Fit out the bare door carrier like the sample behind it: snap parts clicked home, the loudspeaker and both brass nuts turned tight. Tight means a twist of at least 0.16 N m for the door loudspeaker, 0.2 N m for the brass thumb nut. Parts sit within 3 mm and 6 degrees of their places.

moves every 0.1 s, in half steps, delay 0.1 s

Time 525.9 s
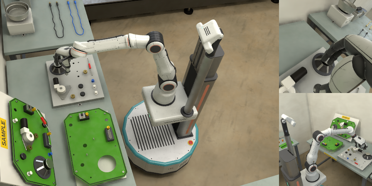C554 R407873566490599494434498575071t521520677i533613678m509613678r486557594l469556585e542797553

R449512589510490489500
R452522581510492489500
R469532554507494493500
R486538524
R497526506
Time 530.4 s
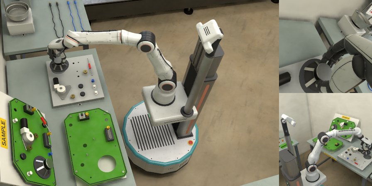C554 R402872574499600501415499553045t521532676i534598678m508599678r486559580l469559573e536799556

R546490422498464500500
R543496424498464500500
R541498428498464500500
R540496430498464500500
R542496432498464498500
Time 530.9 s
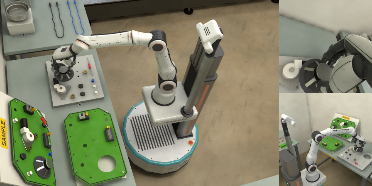C554 R414870553499600502402498521045t521532676i534598678m508599678r486560580l469560573e550793554

R540496432496464497500
R540498432496464499500
R540496434498464500500
R540496434498464500500
R537498437496464499500
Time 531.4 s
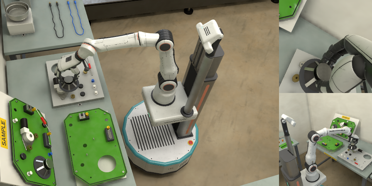C554 R424870534499600501401499487045t521532676i534598678m508599678r486560580l469560573e559791553

R537498437496464497500
R537498439498464498500
R535498439498464498500
R535496439496464499500
R535496437496464499500
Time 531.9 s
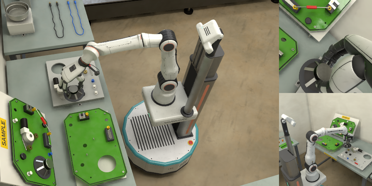C554 R434870517499600501411500454045t521532676i534598678m508599678r486560580l469560573e562790552

R535496437498464498500
R535496437498464498500
R537496437498464498500
R537496439498464498500
R537498439496464499500
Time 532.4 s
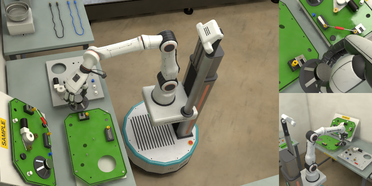C554 R444870498499600501435500424045t521532676i534598678m508599678r486560580l469560573e562791551

R537498439496464499500
R536498441498464498500
R536496441498464498500
R537498439498464498500
R535498437498464498500t505539488r500501499
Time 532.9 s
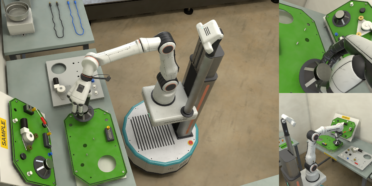C554 R454870482498600500464500407045t521532676i534598678m508599678r485560580l469560573e558792548

R537498435498464498500
R537496435498464498500
R537496435498464498500
R537498435498464498500
R539500436498466498500
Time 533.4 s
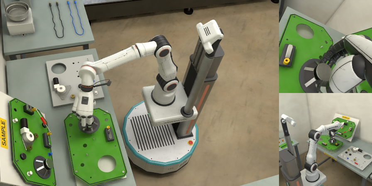C554 R463870465499600500495500400045t522532676i534598678m508599678r486561579l469560572e552794543

R540498434498466498500
R542496434498464498500
R542496432498464498500
R543496428498466500500
R545496426498464500500
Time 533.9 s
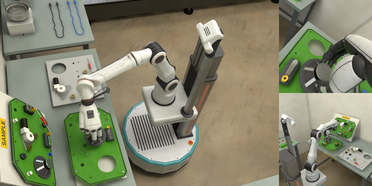C554 R474870445499600500532500405045t522532676i534598678m508599678r486561579l469560572e544799531

R547498425500464498500
R546500422500464498500
R546502422498466498500
R545512424498468500500
R540522432498472500500
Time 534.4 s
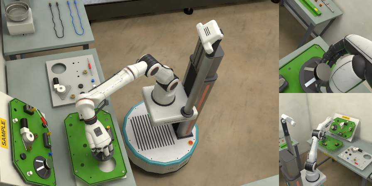C554 R487871423500600500562501422045t522532676i534598678m508599678r486561579l469560572e537810515

R525532458498480500500
R508534487498492500500
R502520502
hold
R500494502498500500500
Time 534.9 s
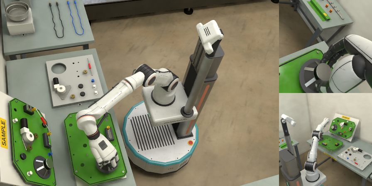C554 R491879415500600500572500430045t522532676i534598678m508599678r486561579l469560572e535815509

R502494502
hold
R501494504
hold
R501500504
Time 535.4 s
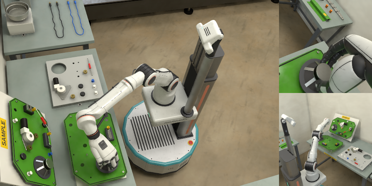C554 R491879415500600500572500430045t522532676i534598678m508599678r486561579l469560572e535815510

R502508502
R502510502
R502508502
R502504502
R502500502
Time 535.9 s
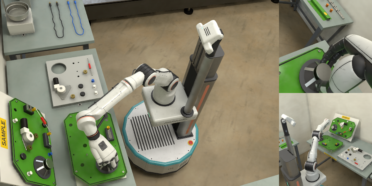C554 R491882415500600499572500430045t522532676i534598678m508599678r486561579l469560572e535815510

hold
hold
R501502504500516500500
R501502504500536500500
R502502502500550500500
R502502502500562502500
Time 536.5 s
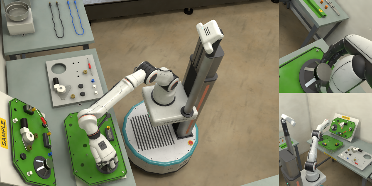C554 R491882415501600500558499419045t521532676i534598678m508599678r486561579l469560572e539809514

R501502504500572502500
R501502504500576502500
R501502504500570502500
R503500505499562504500
R503500505499558504500
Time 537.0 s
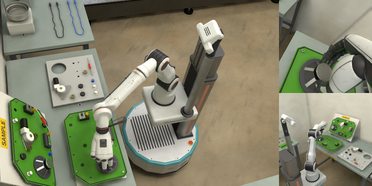C554 R491882415501600500497500400045t522532676i534598678m508599678r486561579l469560572e553798526

R503502505500554502500
R501502504502550502500
R501502504502546502500
R504502503502546502500
R504502503502546502500
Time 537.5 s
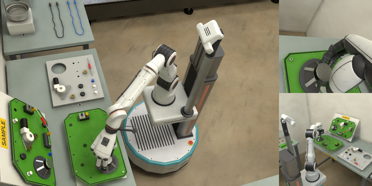C554 R491882415501600499454500411045t522532676i534598678m508599678r486561579l469560572e559795529

R504502503502546502500
R504502503502550500500
R502502502502552500500
R502502502502556502500
R502502502502566502500
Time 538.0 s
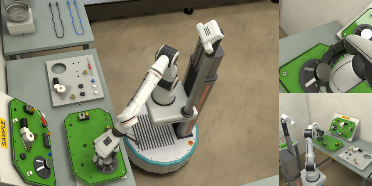C554 R491882415500600499419500441045t522532676i534598678m508599678r486561579l469560572e563795528

R502502502502574500500
R502502502504576501500
R502502502504576501500
R502502502502564500500
R502502502502550498500
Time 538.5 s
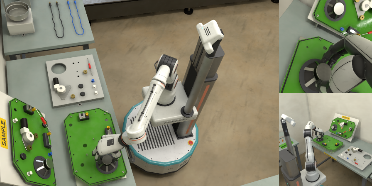C554 R491882415499600499400499505045t522532676i534598678m508599678r486561579l469560572e562801514

R502502502502542498500
R502502502502538498500
R502502502502538498500
R502500502502538498500
R502500502502540498500
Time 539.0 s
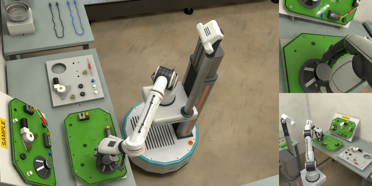C554 R491882415499600500413499549045t522532676i534598678m508599678r486561579l469560572e558811499

R502502502500540500500
R501502504500540500500
R503502505500540498500
R503502505500532498500
R503500505500520498500
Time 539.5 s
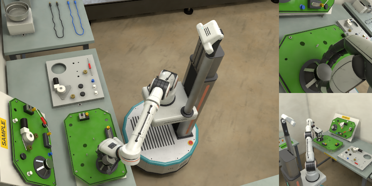C554 R491883414499600500435499576045t519532676i535597678m508599678r486561579l469560572e553823489

R502494502500498500500
hold
Rt510539489i496481494m500480493
hold
hold
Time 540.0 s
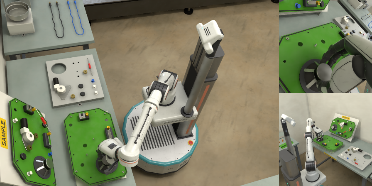C554 R491883414499600500435499576045t519532676i534597678m509600678r486561579l469560572e553823489

R501496504498496500500t507532491i497484495m500484494
R501498504500494500500t503512498i499494499m500494498
R502498502500496500500t499500500i500501500m500501500
R502498502t499499500i500501500
Rt499499500i500501500m500502500
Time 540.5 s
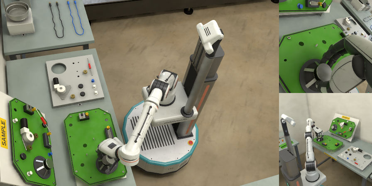C554 R491882414499600500433499574049t519530677i535599678m509601678r486561579l469560572e554821491

R501494504t499499500i500502500m500502500
R501470504t500496500i500505500m500505500r500499501l500499501
R496448512500496502500t501491500i499510500m500509500r500498506l501497504
R477454539500488500500t502490500i499510500m500509500r500498505l502496506
R458470568500478500500t502495500m500505500r500498509l501499506
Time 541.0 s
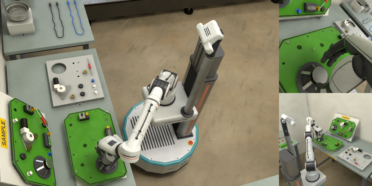C554 R489875418499600500430499571067t520521677i534609678m509610678r486559584l469556576e554817494

R447484584500472500500l501499504
R447490586500470500500r500499506
R445496588500468500500t500501500l500500502
R445498588500466502500r500500503l500500503
R447498586500466502500
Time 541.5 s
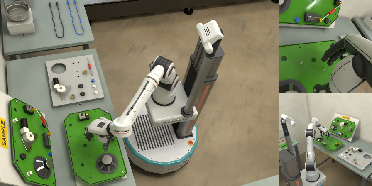C554 R475873438500600500414500550070t521520677i534612678m509612678r486557592l469556581e556802514

R447498584500466502500l501500502
R448498582500466502500l501500502
R448498582500466502500
R450496581500464502500
R450496579500464502500
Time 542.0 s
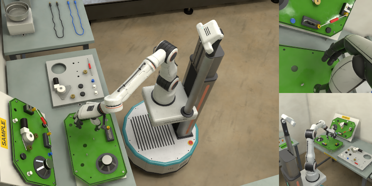C554 R460873460500600500402500519070t521521677i534612678m509612678r486557594l470556585e561793534

R453498577499466504500
R453498577499466504500
R452498579500466502500
R452500579498466502500
R453500577498466502500
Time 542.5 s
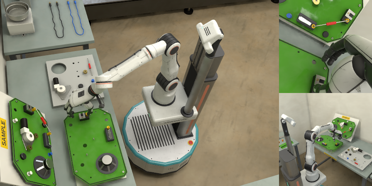C554 R447873481500600500401500485070t521521677i534612678m509612678r486557594l470556585e564791546

R453496573500468502500
R453496573500470502500
R453498573500470502500
R453500575500468502500
R451498577500468502500
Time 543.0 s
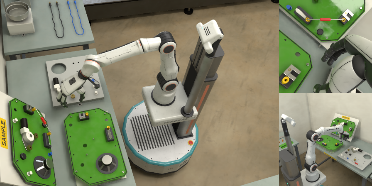C554 R434873500499600500411499455070t521521677i534612678m509612678r486557594l470556585e560791549

R450500581500468500500
R447500584500466500500
R445502588500466500500
R445508588500468500500
R448520582500470500500
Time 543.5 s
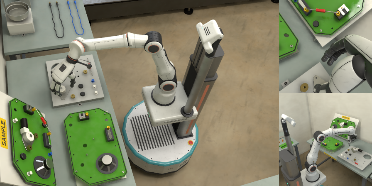C554 R418874525499600500432499427070t521521677i534612678m509612678r486557594l470556585e539798554

R456538570500472500500
R467550551500478500500
R485550526500488500500
R499538508500494500500
hold
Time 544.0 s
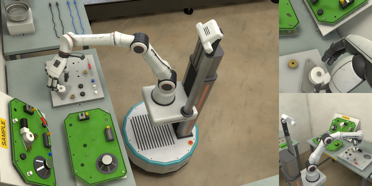C554 R410885537500600499446499416070t521521677i534612678m509612678r486557594l470556585e526806559

R502504500
hold
hold
R500512498
R499524496502500500500
R501530496
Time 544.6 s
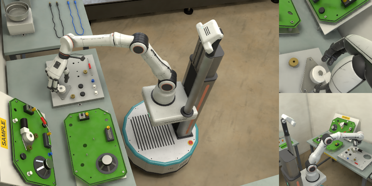C554 R410888536500600499446499416070t521521677i534612678m509612678r486557594l470556585e525807559

R502522498
R502516500
R502512500t500503500i500497500m500497500
R502508500t500505500i500495500m500495500
R502504500t500505500i500495500m500495500
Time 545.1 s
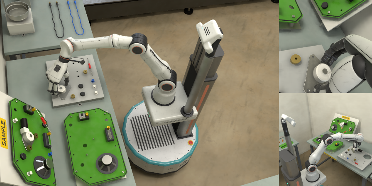C554 R410894536500600500446500416069t521521677i534611678m509611678r486557594l470556585e524807559

Rt500505500i500494500m500495500
Rt500504500i500494500m500495500
Rt500504500i500494500m500495500
Rt500504500i500494500m500495500
Rt500505500i500499500m500495500
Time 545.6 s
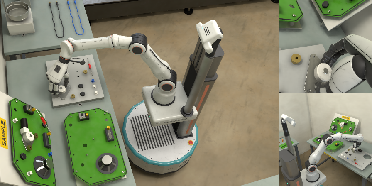C554 R410894536500600500446500416051t521529677i534601678m508602678r486557594l470556585e524807559

Rt500505500m500499500
R502498500t500506499i500495499m500497499l500500499
Rt501521495i499486497m500489496r500500497l500500497
Rt503534490i498480495m500482494r500500496l501500496
Rt504538488i497479494m500481493r500500496l501501496
Rt504539487i497478494m499480493r500500496l501501496
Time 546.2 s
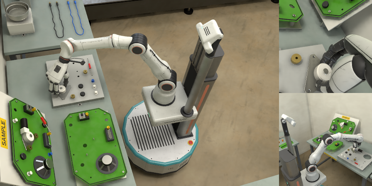C554 R410895536500600500446500416044t521533677i534599678m509599678r486557591l470556582e524807559

Rr500500496l501501497
R502494500r500501496l500501497
R502482500m500480493r500501496l500501497
R502464500
R502444498t503538488r499501496l500501497
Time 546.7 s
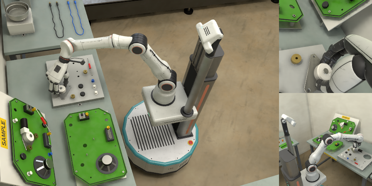C554 R410893536500600500446500416043t522534676i535598678m508599678r486558584l470558576e524807559

R505426495
R511410482
R518406463r500502498l500501498
R531420438
R542444418
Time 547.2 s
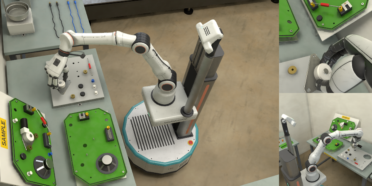C554 R413872530499600499446499416043t522534676i535598678m508599678r486559580l469559573e531803556

R548470407
R549486403
R549494403
R551494403
R551494403
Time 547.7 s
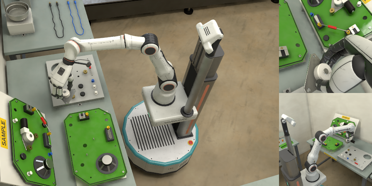C554 R425867504500600500446500416043t522534676i535598678m508599678r486560580l469560572e542797549

R550494405
R553496403
R553494403
R550494405
R550496405
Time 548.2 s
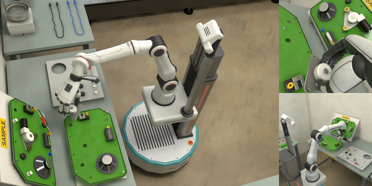C554 R439867477500600500446500416043t522534676i535598678m508599678r486560580l469560572e549794543

R550496407
R550496407
R550502405
R550514407
R544534420
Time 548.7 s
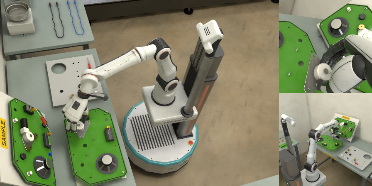C554 R453869450500600500446500416043t522534676i535598678m508599678r486560580l469560572e552795537

R532548441
R517550470
R507540493
R501520504
hold
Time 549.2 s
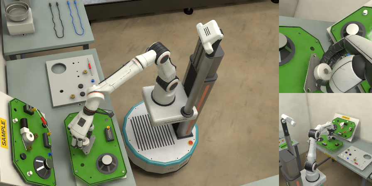C554 R459880439500600500446500416043t522534676i535598678m508599678r486560580l469560572e551796533

hold
hold
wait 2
R501494504
R501494506
hold
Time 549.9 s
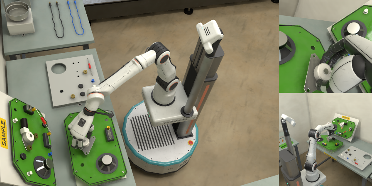C554 R458881439500600500446500416043t522534676i535598678m508599678r486560580l469560572e551796534

hold
hold
R502496502503498505500
R504500501506498511500
R506502501506498511500
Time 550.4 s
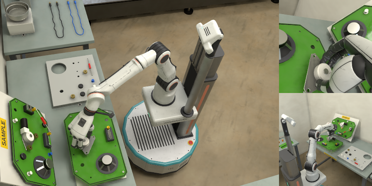C554 R458882440498600501447500415043t522534676i535598678m508599678r486560580l469560572e551796534

R504502503
R501506504502500502500
R502508502
R502506500
R502504502
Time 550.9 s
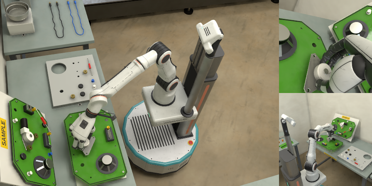C554 R458885440494600503447500415043t522534676i535598678m508599678r486560580l469560572e552796533

R502504502
R500504502
R500504502
R502504502
R502506502
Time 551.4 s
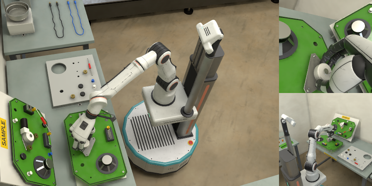C554 R458887440494600503447500415043t522534676i535598678m508599678r486560580l469560572e552796533

R502506502
R502502502
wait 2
R499506504t501520496i498489498m500489497
Rt500499500i500499500m500499500
Ri500501500m500501500
R501508504t500499500i500502500m500502500
